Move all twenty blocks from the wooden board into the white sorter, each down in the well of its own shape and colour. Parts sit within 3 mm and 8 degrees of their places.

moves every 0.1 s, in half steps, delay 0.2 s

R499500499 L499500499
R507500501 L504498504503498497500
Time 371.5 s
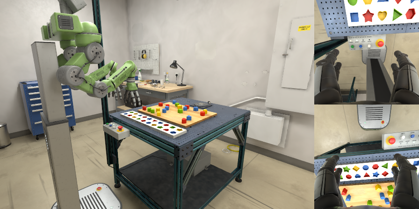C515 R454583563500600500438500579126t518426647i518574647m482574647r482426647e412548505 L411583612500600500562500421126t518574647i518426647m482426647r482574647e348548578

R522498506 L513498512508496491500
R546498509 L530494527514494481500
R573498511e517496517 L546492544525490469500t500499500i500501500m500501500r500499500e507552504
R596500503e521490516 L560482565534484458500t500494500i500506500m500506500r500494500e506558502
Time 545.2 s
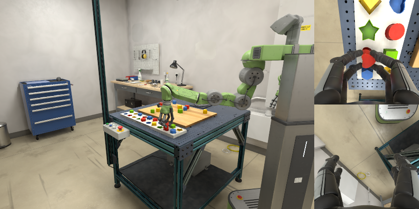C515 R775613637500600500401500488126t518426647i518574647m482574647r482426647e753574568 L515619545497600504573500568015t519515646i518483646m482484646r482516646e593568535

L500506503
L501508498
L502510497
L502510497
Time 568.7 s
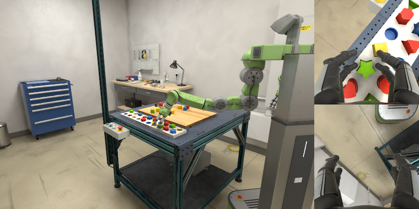C515 R775613637500600500401500488126t518426647i518574647m482574647r482426647e753574568 L499622560451587510519500598045t518531647i518469647m482469646r482531647e605580538

L503454502
L505450519500504500500t500503500i500497500m500497500r500504500
L508456542500508500500
L513470571500514500500i500497500
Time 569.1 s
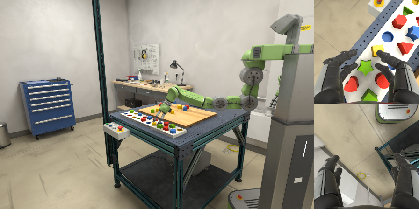C515 R775613637500600500401500488126t518426647i518574647m482574647r482426647e753574568 L499615560451586510520500598046t518531647i518469647m482469646r482530647e604578538

L515484601500520500500
L519494622500524500500t500501500
L520496630500526500500
L523498633501526498500
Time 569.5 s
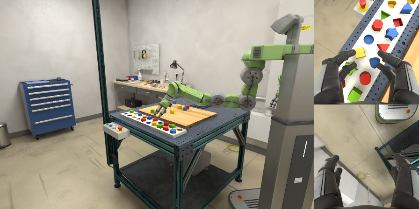C515 R775613637500600500401500488126t518426647i518574647m482574647r482426647e753574568 L502610578452586515531501595051t518533647i518466647m482467646r482534647e603574543

L521498634501528498500
L521498634502528501500
L521496634502526501500
L523496633502526501500
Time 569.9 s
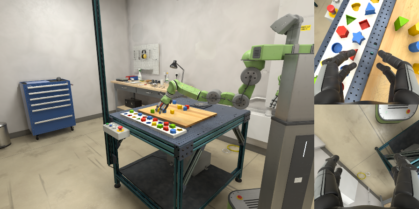C515 R775613637500600500401500488126t518426647i518574647m482574647r482426647e753574568 L506610607457587524549501587052t518534647i518466647m482467646r482534647e600571554

L521496634503528500500
L519498625503526500500
L518498609502522501500
L516500584502518501500
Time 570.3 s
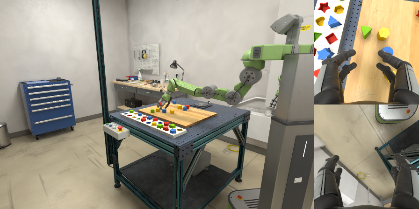C515 R775613637500600500401500488126t518426647i518574647m482574647r482426647e753574568 L511611636463587532565500576052t518534647i518466647m482467646r482534647e596564567

L511502554502512501500
L505502527503506502500
L504500508
L501498498
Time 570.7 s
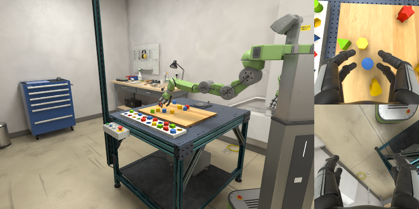C515 R775613638500600500401500488126t518426647i518574647m482574647r482426647e753574567 L513611653466587536573501568052t518534647i518466647m482467646r482534647e592557578

hold
hold
hold
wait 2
L502508497501500498500
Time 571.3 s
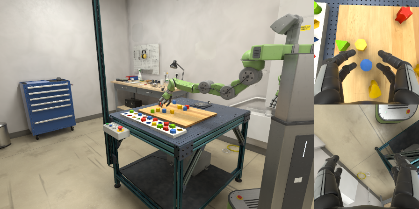C515 R775613637500600500401500488126t518426647i518574647m482574647r482426647e753574568 L513612653466587536573500568052t518534647i518466647m482467646r482534647e592557578

L504520498
L504526498500502500500
L504524498
L502518497500500500500
L502510497t500497500i500503500m500502500r500497500
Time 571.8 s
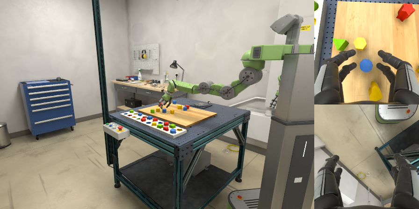C515 R775613637500600500401500488126t518426647i518574647m482574647r482426647e753574568 L513615653466587537574500568052t518534647i518466647m482467646r482534647e592559578

L502504497t500491500i500508500m500508500r500491500
L502502497t500488500i500512500m500511500r500488500
L501500498t500488500i500512500m500511500r500487500
Lt500488500i500512500m500511500r500487500
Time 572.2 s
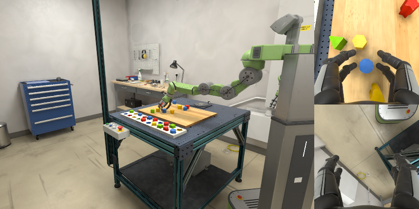C515 R775613637500600500401500488126t518426647i518574647m482574647r482426647e753574568 L513619653466587537574500568046t518530647i518469647m482469646r482531647e592560578

Lt500499500i500501500m500502500r500496499
Lt500499498i500503498m500508497r500491496
Lt500496497i500508496m500514495r500485494
Lt500492496i500513495m500518494r500481493
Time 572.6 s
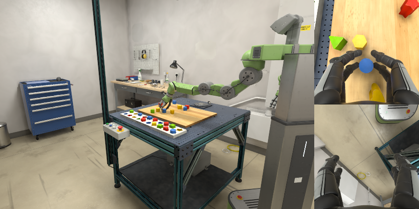C515 R775613637500600500401500488126t518426647i518574647m482574647r482426647e753574568 L513619653466587537574500568022t518518647i518481647m482474648r482525648e592560578

Li500510496
Lt500497499i500505498r500482494
Li500501500
hold
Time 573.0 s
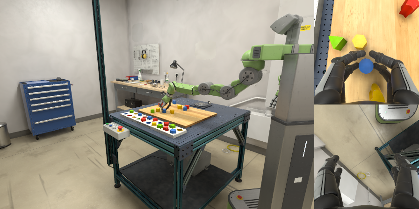C515 R775613637500600500401500488126t518426647i518574647m482574647r482426647e753574568 L513619653466587537574500568003t518511643i518492642m482475647r482524647e592560578

hold
L502488497
L502478497
L497462488500498500500
L490452474500494500500
L478454447500488500500
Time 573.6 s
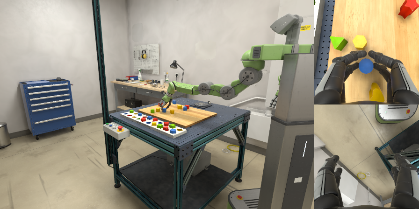C515 R775613637500600500401500488126t518426647i518574647m482574647r482426647e753574568 L513617653466587537573500568002t518511643i518492642m482475647r482524647e592559578

L465464419500484500500
L449478393500478500500
L440490376500474500500
L437498366500472500500
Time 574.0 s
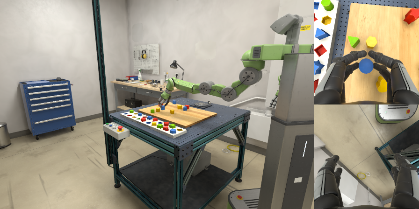C515 R775613638500600500401500488126t518426647i518574647m482574647r482426647e753574568 L508609643464587534568500573002t518511643i518492642m482475647r482524647e592558573

L437498366500470500500
L439500368500470500500
L439504368499472502500
L445512380499474502500
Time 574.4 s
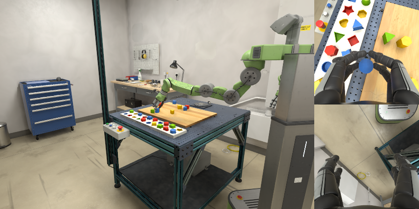C515 R775613637500600500401500488126t518426647i518574647m482574647r482426647e753574568 L494608615458587527552499585002t518511643i518492642m482475647r482524647e589560561

L451520395499476502500
L465526424499482502500
L479528453499490502500
L493522477500496500500
